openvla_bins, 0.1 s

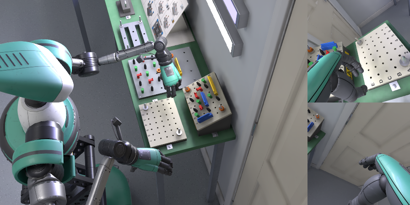R -11 210 1430, 5 54 84, 99 -14 4, 96, tips 15 -12 123, 21 106 124, 4 106 125, -13 107 122, -28 104 102. L 62 -50 1908, 4 55 84, -38 -77 52, 28, tips 15 -25 124, 24 -68 125, 6 -68 125, -10 -40 66, -21 -39 59. Base. Camera 1652, -4 -54 -84

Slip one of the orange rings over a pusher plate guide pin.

128 128 128 128 128 128 255 128 128 128 128 128 128 128 128 128 128 128 128 128 128 128 125 118 135 127 116 119 73 128 128 128 128 128 128 128 128 128 128 128 128 128 128 128 128 128 128
